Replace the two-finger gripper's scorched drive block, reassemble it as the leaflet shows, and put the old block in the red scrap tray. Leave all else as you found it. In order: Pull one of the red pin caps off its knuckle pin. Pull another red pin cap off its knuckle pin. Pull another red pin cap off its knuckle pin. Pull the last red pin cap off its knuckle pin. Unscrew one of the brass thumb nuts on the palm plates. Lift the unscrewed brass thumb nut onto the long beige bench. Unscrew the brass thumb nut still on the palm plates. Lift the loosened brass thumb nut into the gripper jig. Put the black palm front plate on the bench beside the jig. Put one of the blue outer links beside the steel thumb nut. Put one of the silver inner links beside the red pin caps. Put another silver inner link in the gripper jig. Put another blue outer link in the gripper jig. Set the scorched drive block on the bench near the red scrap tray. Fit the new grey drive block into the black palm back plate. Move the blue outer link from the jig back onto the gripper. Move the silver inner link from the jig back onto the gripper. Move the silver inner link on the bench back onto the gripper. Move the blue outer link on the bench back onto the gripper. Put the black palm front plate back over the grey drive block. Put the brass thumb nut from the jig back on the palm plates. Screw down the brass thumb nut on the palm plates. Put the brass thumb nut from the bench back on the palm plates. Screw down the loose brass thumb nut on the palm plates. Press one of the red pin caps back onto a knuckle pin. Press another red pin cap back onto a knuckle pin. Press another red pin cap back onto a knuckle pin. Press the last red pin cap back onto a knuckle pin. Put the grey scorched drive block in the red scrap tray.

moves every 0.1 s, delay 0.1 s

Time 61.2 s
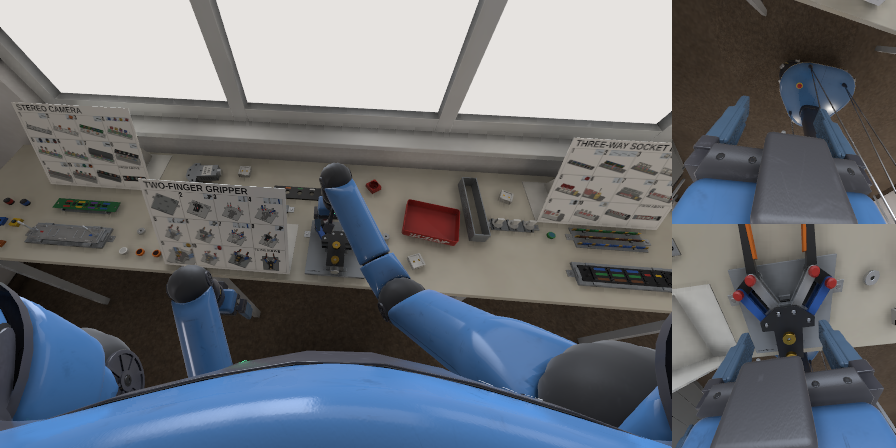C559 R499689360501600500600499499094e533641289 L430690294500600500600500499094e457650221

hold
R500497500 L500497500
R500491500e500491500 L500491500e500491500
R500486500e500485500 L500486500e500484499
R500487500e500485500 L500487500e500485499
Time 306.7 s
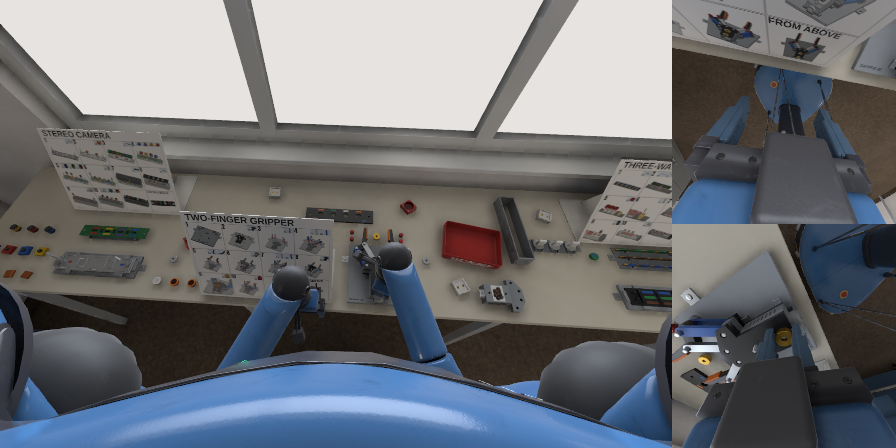C559 R532707317500600500453499412024e556655241 L477699298501600500600499494094e436653230

R500502500500534500500
R500500500500508500500
R500499500500477500500
R500499500500453500500
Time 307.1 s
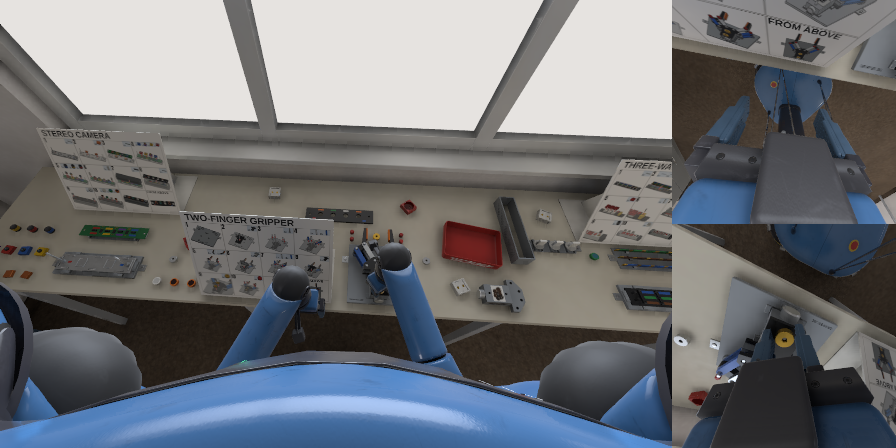C559 R532708317500600500417499445032e556655240 L477699298501600500600499494094e436653230

R500499500500444500500
R500499499500443500500
R500500500500442500500
R500500500500442500500
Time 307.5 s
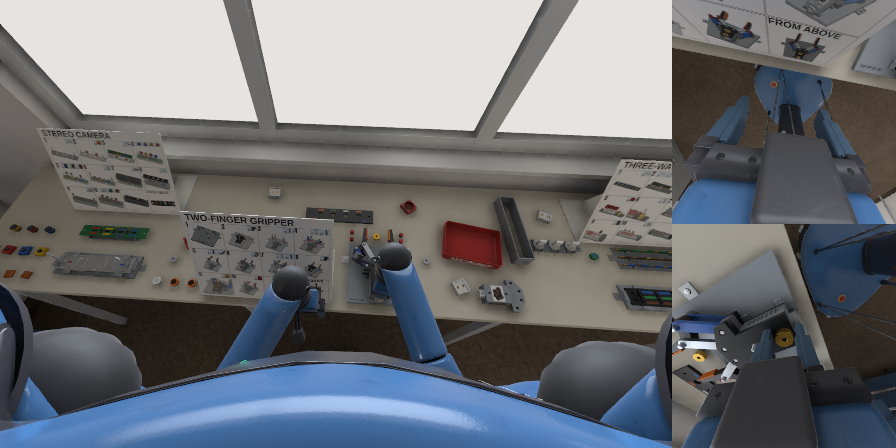C559 R533708316500600499480499402032e556655240 L477699298501600500600499494094e436653230

R500500500500442500500
R500500500500442500500
R500500500500443500500
R500500500499443500500
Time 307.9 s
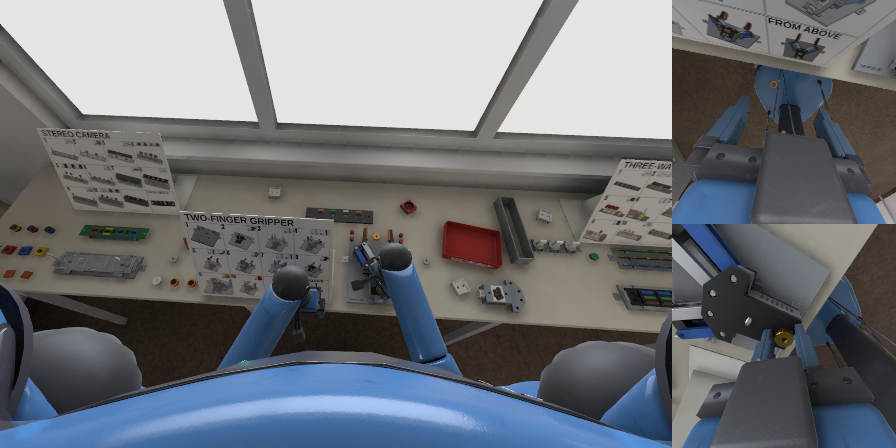C559 R533708316501600500564500423032e556655240 L477699298501600500600499494094e436653230

R500500500499443500500
R500500500500442500500
R500500500500442500500
R499499500500442500500
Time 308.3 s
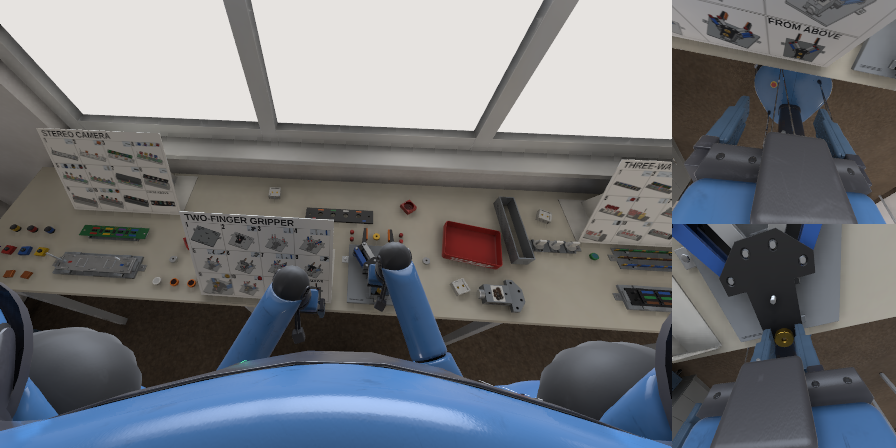C559 R533708316501600500600499500032e556655240 L477699298501600500600499494094e436653230

R500499500500443500500
R500500500500443500500
R500500500500442500500
R500499500500442500500
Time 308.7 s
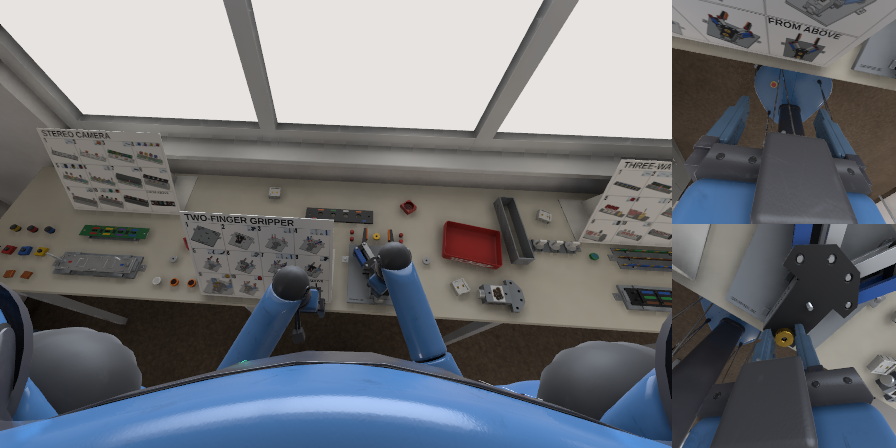C559 R534708317501600500563499578032e556655241 L477699298501600500600499494094e436653230

R500499500500443500500
R500500500500443500500
R500500500500442500500
R500500500500442500500
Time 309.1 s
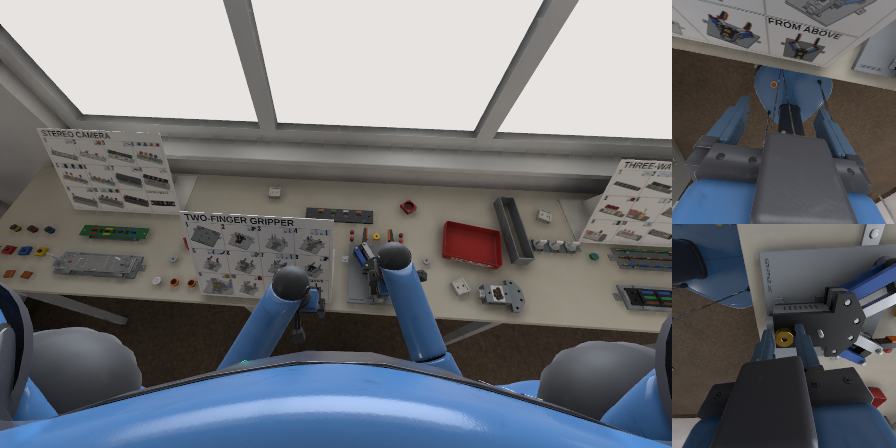C559 R533708317500600500480500598032e556655241 L477699298501600500600499494094e436653230

R500500500500442500500
R500500500500443500500
R500500500500443500500
R500500500500446500486
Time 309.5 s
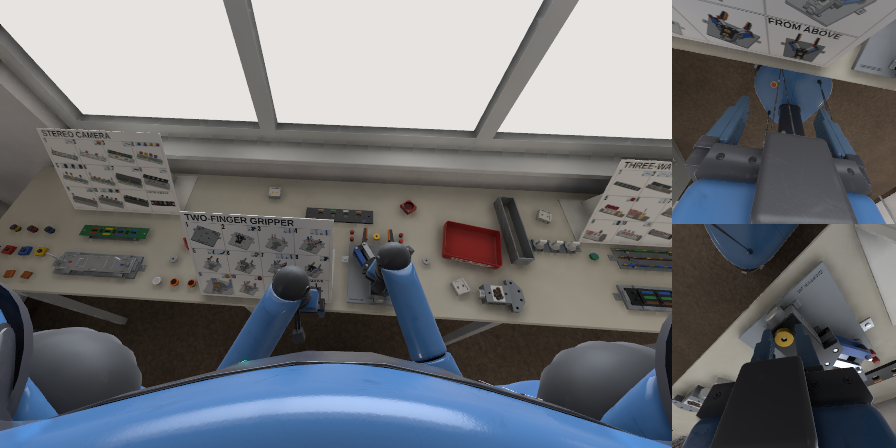C559 R533708317500600500411500546032e556655241 L477699298501600500600499494094e436653230

R500500500500467500500
R500500500500489500500
hold
hold
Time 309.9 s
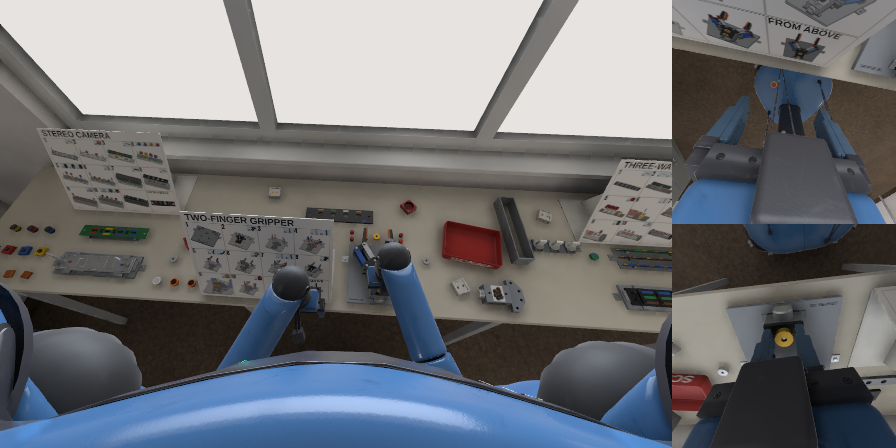C559 R533708317500600500400500496032e556655241 L477699298501600500600499494094e436653230

hold
hold
R500500500500500500492
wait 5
R500501500
hold
hold
R500501500500525500500
R501501499500549500500
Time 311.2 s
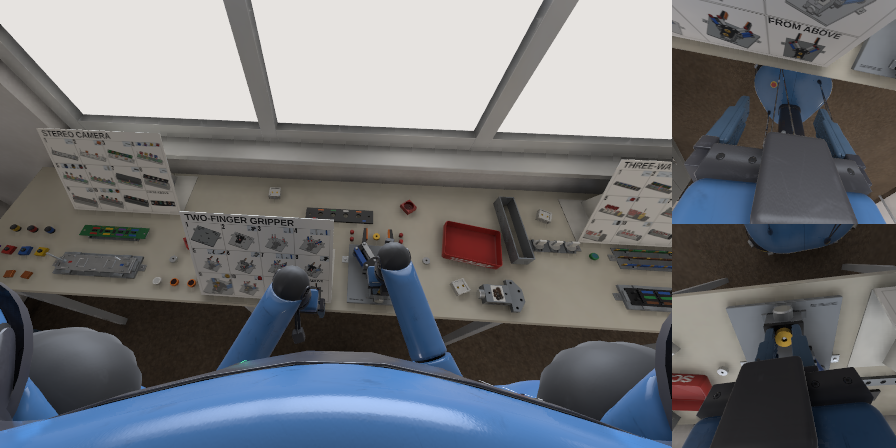C559 R533708317500600500400500501024e556655241 L477699298501600500600499494094e436653230

R500500499500557500500
R500500499500558500500
R500500499500558500500
R500500499500558500500
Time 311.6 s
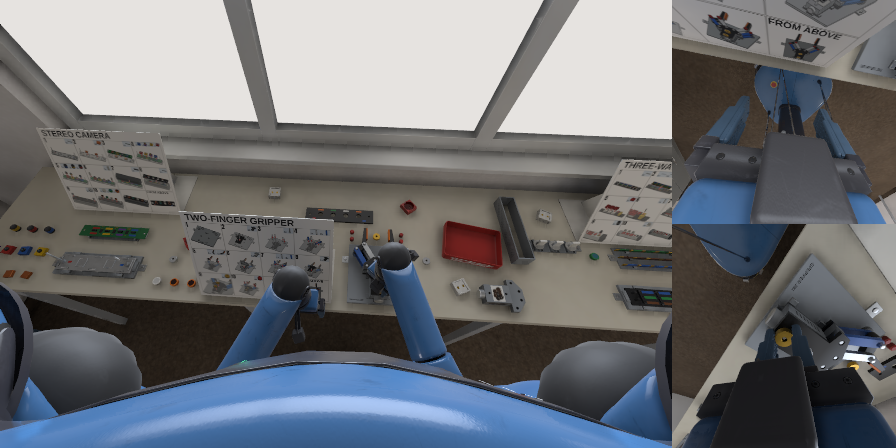C559 R533708317500600500437500577024e556655240 L477699298501600500600499494094e436653230

R500500499500557500500
R500500499500557500500
R500500500500558500500
R500500500500558500500
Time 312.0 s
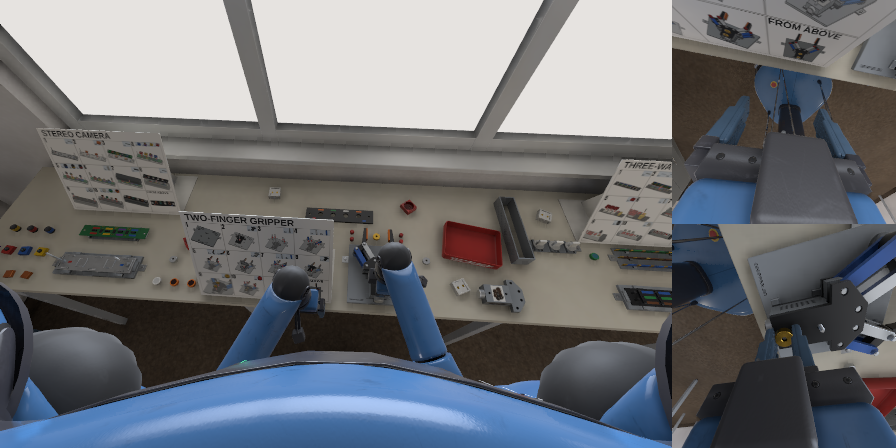C559 R534708317500600500520500598024e556655240 L477699298501600500600499494094e436653230

R500500500500558500500
R499500500500558500500
R500500500500557500500
R500500500500557500500
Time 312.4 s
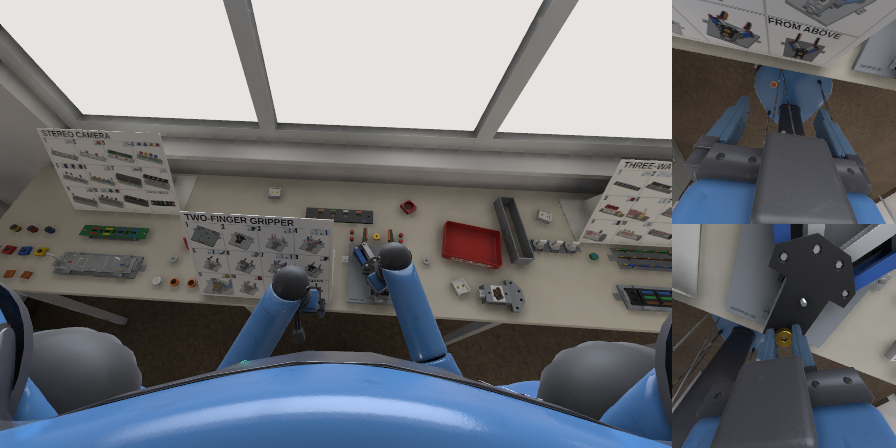C559 R533708316500600500589500547024e556655240 L477699298501600500600499494094e436653230

R500500500500558500500
R500500500500558500500
R500500500500558500500
R501500500500557500500
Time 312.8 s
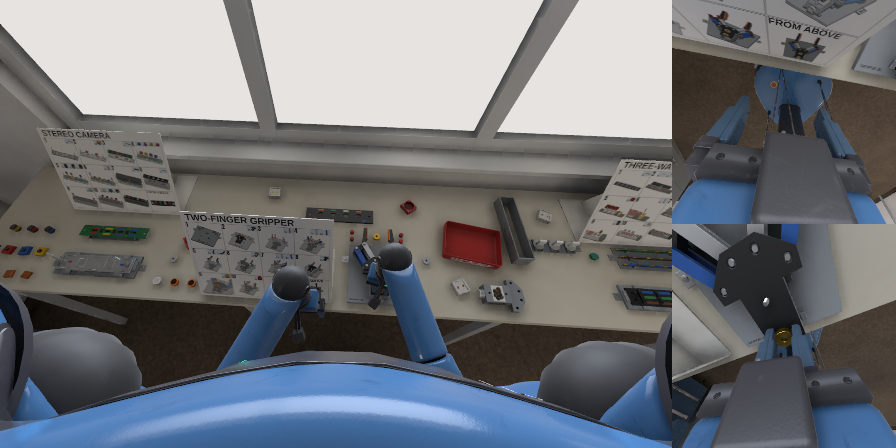C559 R533708316500600500592500461024e556655240 L477699298501600500600499494094e436653230

R501500500500557500500
R501500500500558500500
R501500500500558500500
R501500500500558500500
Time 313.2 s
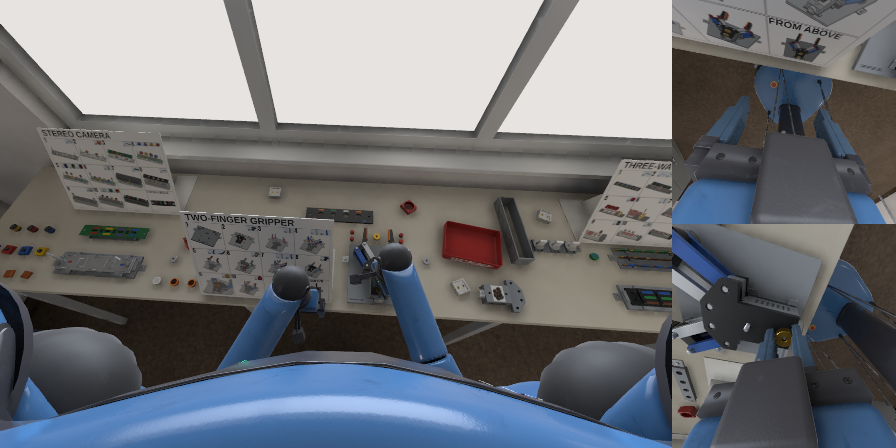C559 R533708316500600500528500404024e557655240 L478699298501600500600499494094e437653230

R501499500500558500500
R501499500500557500514
R501499500500557500508
R501499500500554500500
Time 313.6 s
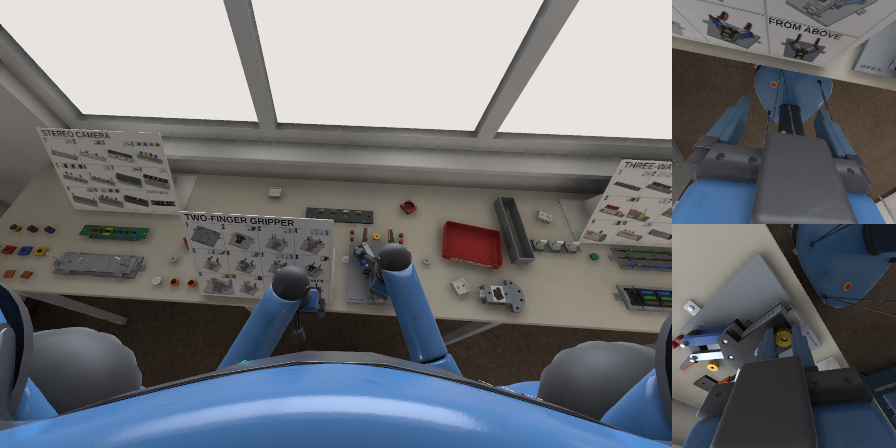C559 R532708316500600500444500417024e557655240 L477699298501600500600499494094e436653230

R501499499500533500500
R501499499500507500500
R500499500500477500500
R500500501500454500500
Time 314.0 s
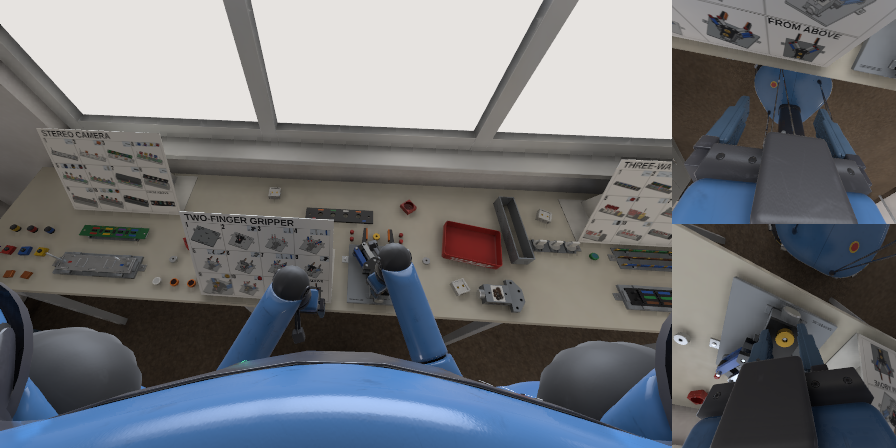C559 R533708317500600500420500440038e556655240 L477699298501600500600499494094e436653230

R500500501500444500500
R500500500500443500500
R499500499500442500500
R499500499500442500500
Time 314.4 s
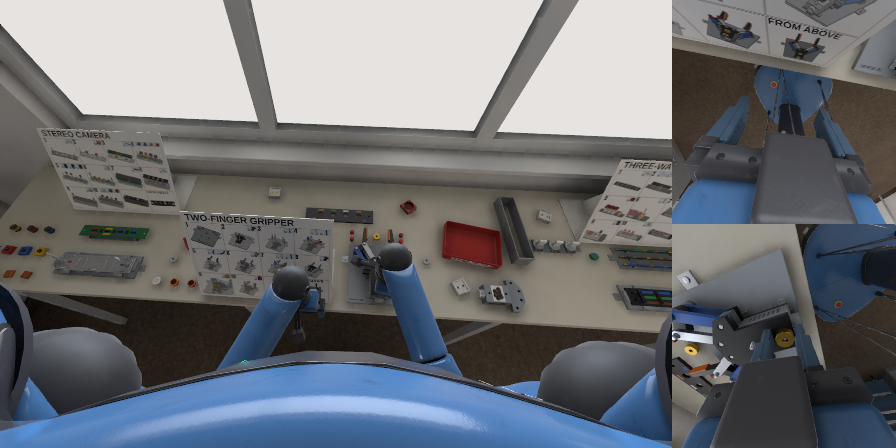C559 R533708316500600500491500400032e557655240 L477699298501600500600499494094e436653230

R500500500499442500500
R500500500499442500500
R499500500500442500500
R500500500500443500500
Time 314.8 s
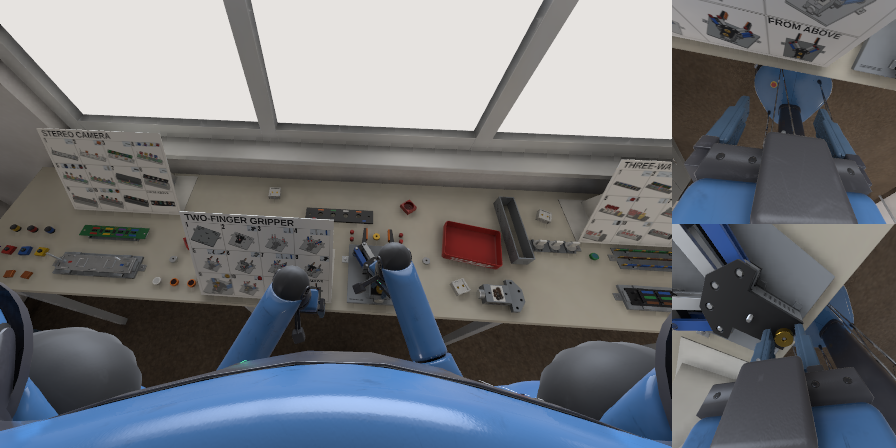C559 R533708316500600499572499431032e556655240 L477699298501600500600499494094e436653230

R500499500500443500500
R500499500500442500500
R500500500500442500500
R500500500500442500500
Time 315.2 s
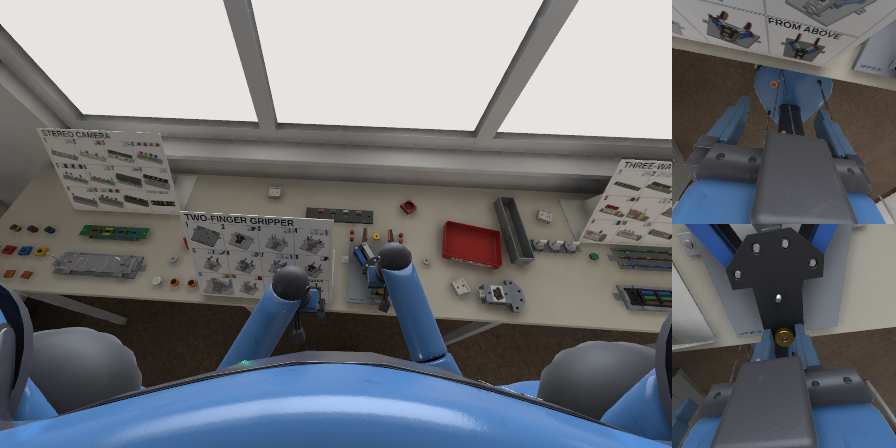C559 R533708316501600500599499512032e556655240 L477699298501600500600499494094e436653230

R500500500500443500500
R500500500500443500500
R500501500500442500500
R500501500500442500500
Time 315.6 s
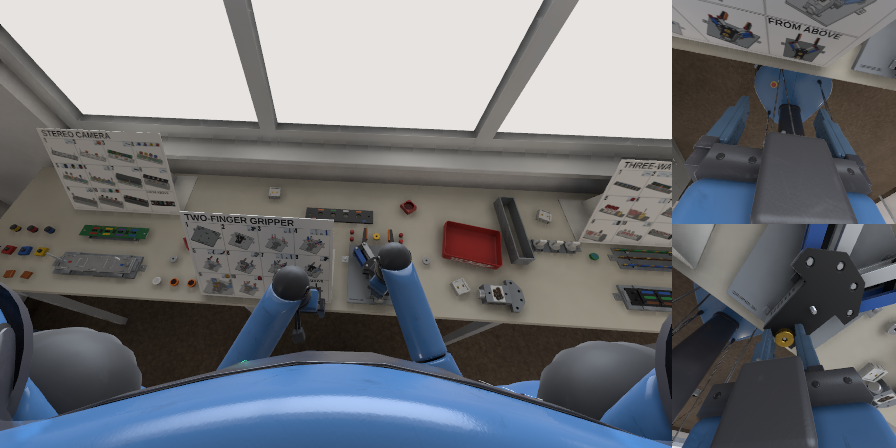C559 R534708317500600500554499584032e556655240 L477699298501600500600499494094e436653230

R500500500500443500500
R500499500500443500500
R500499500500442500500
R500500500500442500500
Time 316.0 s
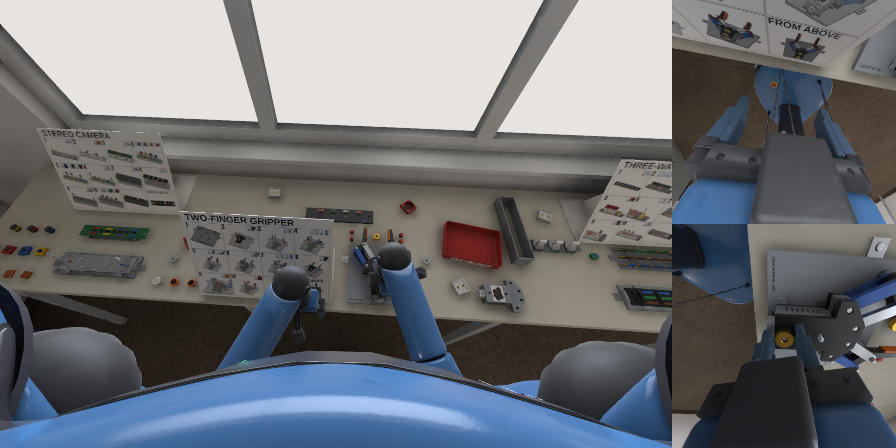C559 R533708317500600500469500595032e556655241 L477699298501600500600499494094e436653230

R500500501500442500500
R500500501500443500500
R501499500500443500500
R501499500500446500486
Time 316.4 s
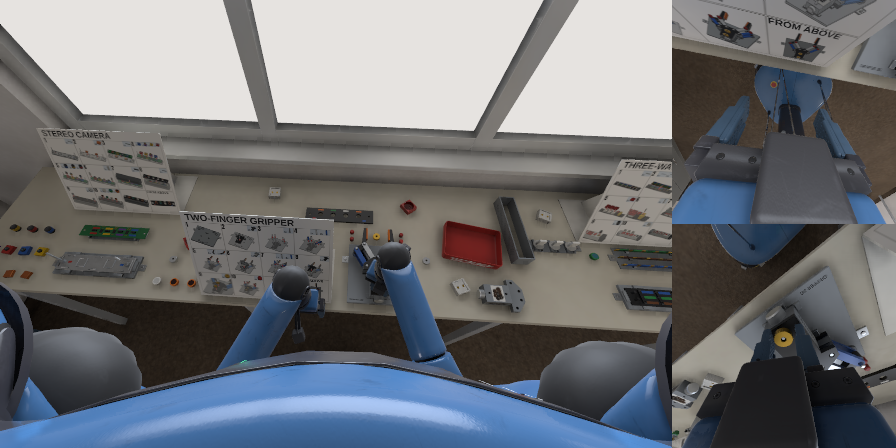C559 R533708318500600500407500536032e556655241 L477699298501600500600499494094e436653230

R500500500500467500500
R500500500500489500500
hold
hold
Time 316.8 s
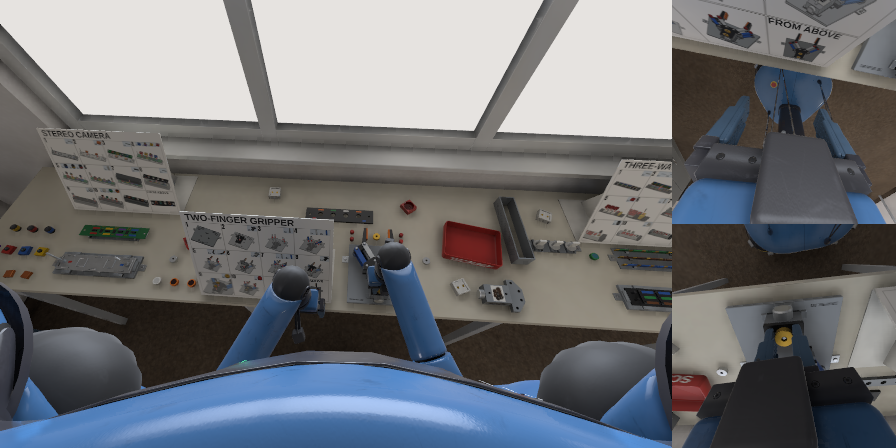C559 R533708317500600500400500496024e556655241 L477699298501600500600499494094e436653230

hold
R500500500500500500492
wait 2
R500500499501525500500
R500500498501550500500
R500500498500557500500
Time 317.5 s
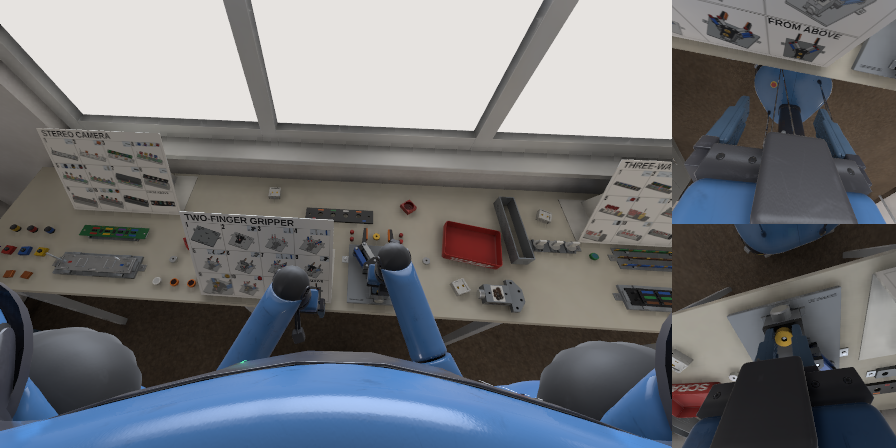C559 R533708317500600501403500522024e556655240 L477699298501600500600499494094e436653230

R500499498499558501500
R500499498500558501500
R499500499500558500500
R499500499500558500500
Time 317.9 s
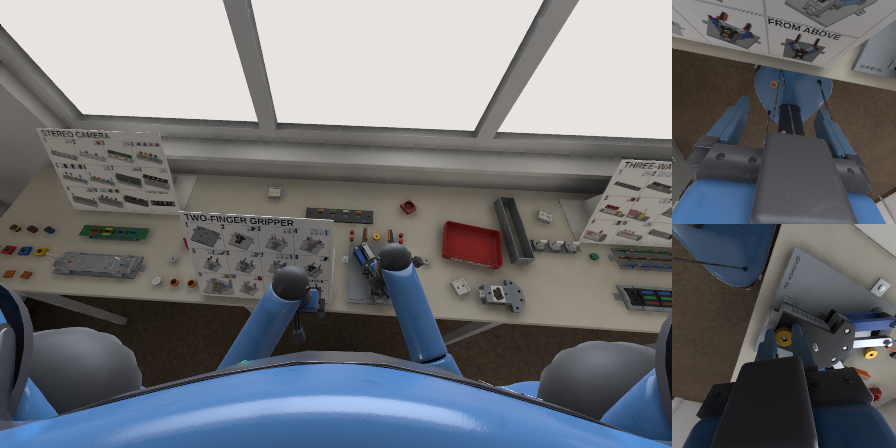C559 R533708317500600501455499590024e556655240 L477699298501600500600499494094e436653229

R499499499500558500500
R499499499500558500500
R499499499500558501500
R499499500500558501500
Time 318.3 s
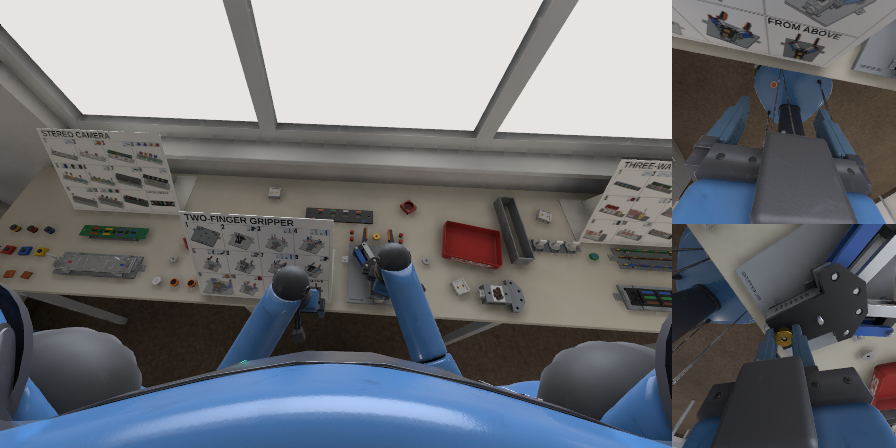C559 R534708316501600501542499591024e556655240 L477699298501600500600499494094e436652230

R500499500500558500500
R500499500500558500500
R500500501500558500500
R500500501500557500500
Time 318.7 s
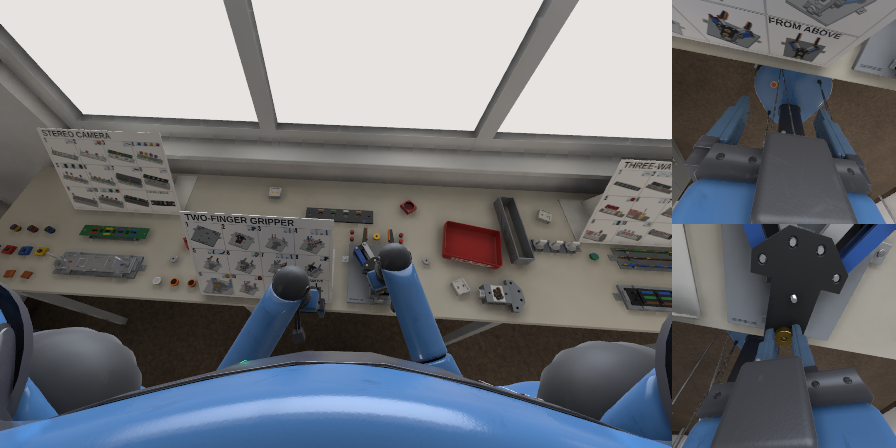C559 R534708316501600500597499524024e556655240 L477699298501600500600499494094e436653230

R500500501500558500500
R501499501500558500500
R501499501500558500500
R501499501500558500500
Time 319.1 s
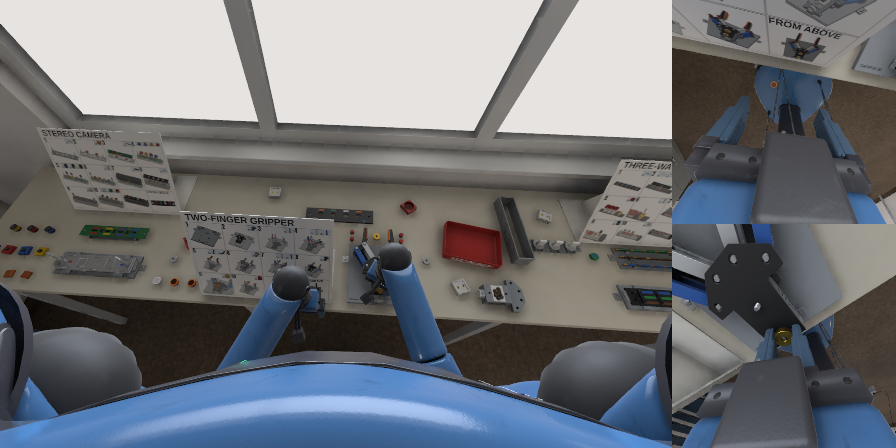C559 R533708316500600499580499440024e556655240 L477699298501600500600499494094e436653230

R501499500500556500500
R501499500500546500500
R502499500500536500500
R501499499500532499500
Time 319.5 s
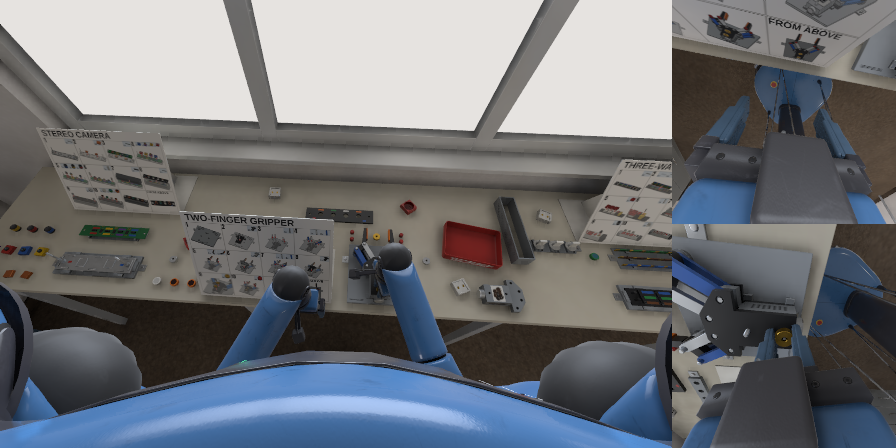C559 R532708316499600499517499401024e556655240 L477699298501600500600499494094e436653230

R501499499500531499500
R500499499500531500500
R500499499500529500500
R500499499500518500500
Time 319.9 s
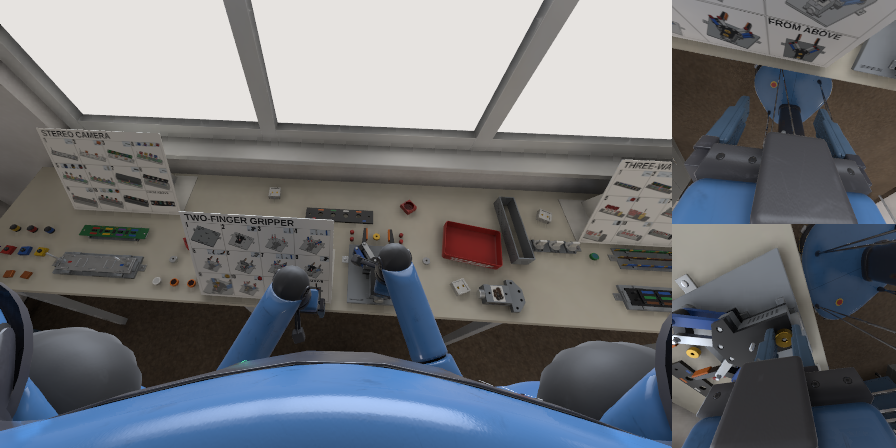C559 R532708316500600500471499404024e557655240 L477699298501600500600499494094e436653230

hold
hold
R500499499500500500514
R500499499500500500511
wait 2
